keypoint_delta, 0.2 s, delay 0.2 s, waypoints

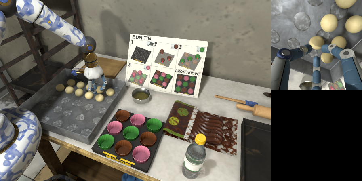R -218 624 760, 1 100 0, 36 -1 93, 24, tips 0 -20 147, 17 10 147, -17 10 146. Base. Camera 706, -2 64 77, 100 3 0

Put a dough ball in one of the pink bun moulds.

R502543501490500474511499528t500485500i513507500m487507500 B500500500
